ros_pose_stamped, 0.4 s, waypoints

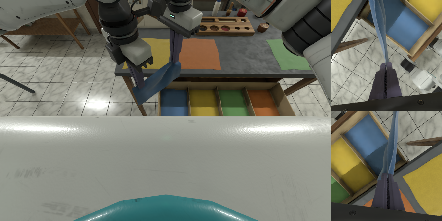R 503 -35 938, 0 0 -100, 71 70 0, 2. L 378 92 938, 0 0 -100, -71 -70 0, 2. Base. Head 0 66. Camera 130 0 1258, 41 0 -91, 0 -100 0
right_pose: {position: {x: 0.5025, y: -0.0350, z: 0.9376}, orientation: {x: 0.386, y: 0.922, z: 0.000, w: 0.001}}
right_gripper: {position: 0.0023}
left_pose: {position: {x: 0.3777, y: 0.0918, z: 0.9378}, orientation: {x: -0.922, y: 0.387, z: 0.001, w: 0.001}}
left_gripper: {position: 0.0023}
base: {forward: 0.0000, left: 0.0000, turn_left: 0.000}
head: {pan: 0.001, tilt: 1.150}

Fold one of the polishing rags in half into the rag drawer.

right_pose: {position: {x: 0.5009, y: -0.0249, z: 0.9217}, orientation: {x: 0.290, y: 0.957, z: -0.001, w: 0.000}}
right_gripper: {position: 0.0010}
left_pose: {position: {x: 0.3538, y: 0.0735, z: 0.9235}, orientation: {x: -0.957, y: 0.292, z: -0.001, w: 0.000}}
left_gripper: {position: 0.0002}
base: {forward: 0.0002, left: 0.0000, turn_left: -0.001}
